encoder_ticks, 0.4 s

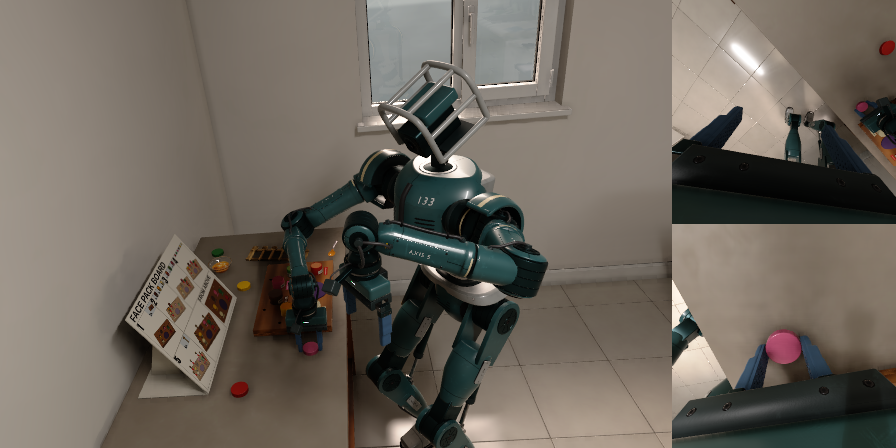R joints 64 23 -83 92 -114 87 9, 445 -64 14, 0 0 -100, 86 -51 0, 45. L joints 116 52 -93 88 106 -108 39, 469 299 351, 0 0 -100, 0 -100 0, 110. Torso joints 375. Base. Camera 892 992 1017, -42 -77 -47, -85 51 -9
2779,2314,1101,3095,754,3039,2147,45,3372,2639,990,3053,3256,818,2487,110,375,0,0,2048

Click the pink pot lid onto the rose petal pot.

2795,2348,1114,3137,773,3059,2149,35,3372,2639,990,3053,3256,818,2487,110,375,0,0,2048
